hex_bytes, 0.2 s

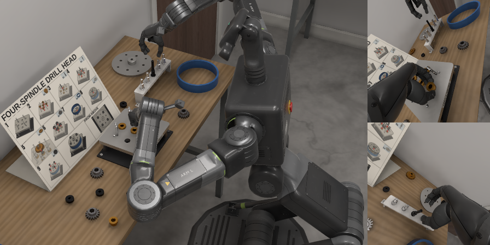R -121 1224 1688, 0 100 0, -90 0 45, 35, tips 15 21 124, 23 72 125, 6 72 125, -10 40 66, -21 39 59. L -128 1307 1346, -1 100 1, 37 1 -93, 19, tips 15 -28 124, 25 -62 126, 6 -62 125, -10 -43 56, -22 -42 51. Camera 1391, 0 68 73, 100 0 0

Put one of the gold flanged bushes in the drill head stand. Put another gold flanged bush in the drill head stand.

800800800800800800A2D8008008008008008008008008008008008008008008008047FD7D0800800800F54800800800800800800800800800800800800800800800
